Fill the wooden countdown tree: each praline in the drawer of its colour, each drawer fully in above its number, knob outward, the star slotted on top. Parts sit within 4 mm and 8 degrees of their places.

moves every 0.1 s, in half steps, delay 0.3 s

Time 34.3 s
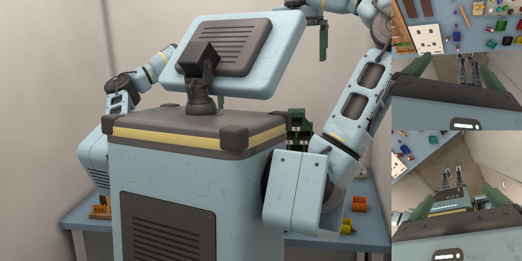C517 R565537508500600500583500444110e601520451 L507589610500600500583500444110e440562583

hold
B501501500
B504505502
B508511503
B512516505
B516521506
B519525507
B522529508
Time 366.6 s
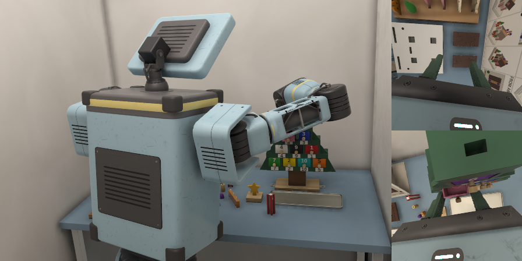C517 R586632647512588547597500475056e599575546 L468644654472595513544501590062e410584668

R495502485507502498500
R497502489506502500500
hold
hold
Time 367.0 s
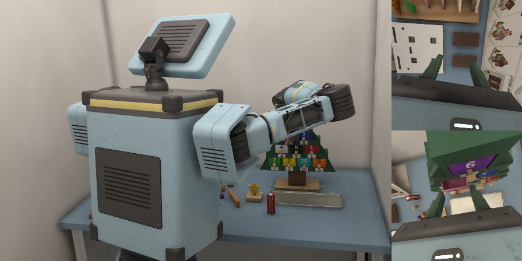C517 R585633643515584551596499473056e600574541 L468644654472595513544501590062e410584668

R500500500
hold
R500500500500500500495
hold
R500500500500500500495
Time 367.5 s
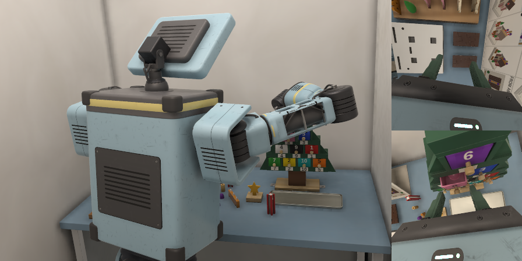C517 R585633642515583553596500473056e601575541 L468644654472595513544501590062e410584668

hold
R500500500500500500495
hold
R500500500500500500495
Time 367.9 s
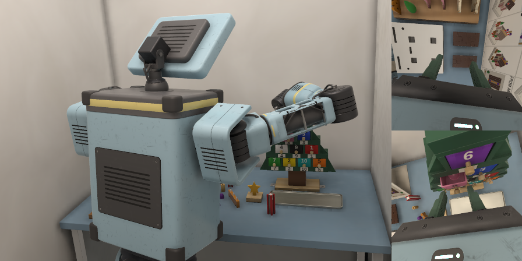C517 R585633642515583553596500473046e601575541 L468644654472595513544501590062e410584668

hold
R500500500500500500495
hold
R500500500500500500495
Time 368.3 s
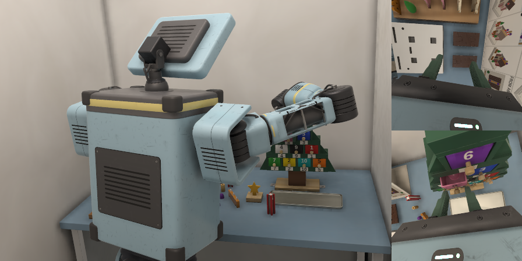C517 R585633642515583553596500473036e601575541 L468644654472595513544501590062e410584668

hold
R500500500500500500496
hold
hold
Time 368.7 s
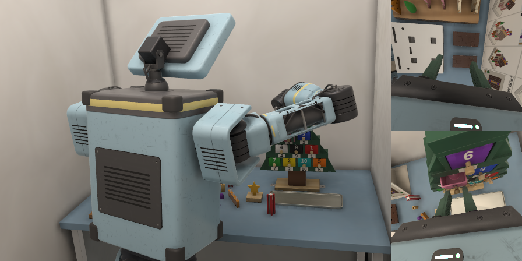C517 R585633642515583553596500473026e601575541 L468644654472595513544501590062e410584668

R502500504
R503500508
R502500510
R502500510
